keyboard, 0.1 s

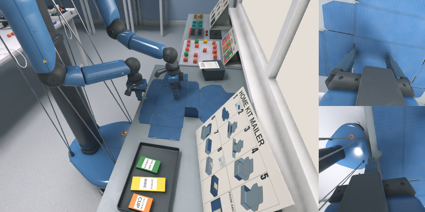R -135 657 795, 3 98 17, 98 0 -17, 0. L 73 658 837, 18 98 -3, -18 0 -98, 90. Base. Camera 675, -3 67 74, 100 4 0

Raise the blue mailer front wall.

-
